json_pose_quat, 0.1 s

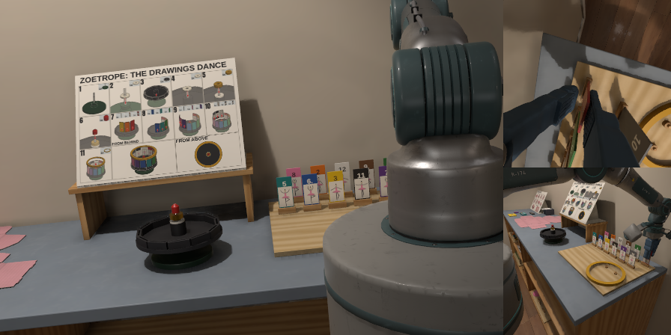R 769 -150 812, 0 0 -100, -100 -1 0, 15. Base. Camera -696 223 1213, 97 4 -23, 1 -99 -11
{"arm": {"position": [0.769, -0.150, 0.812], "rotation": [0.000, 0.710, -0.704, -0.001], "gripper": 0.015}, "base": [0.000, 0.000, 0.000]}

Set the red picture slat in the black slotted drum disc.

{"arm": {"position": [0.770, -0.150, 0.813], "rotation": [0.001, 0.710, -0.704, -0.002], "gripper": 0.000}}
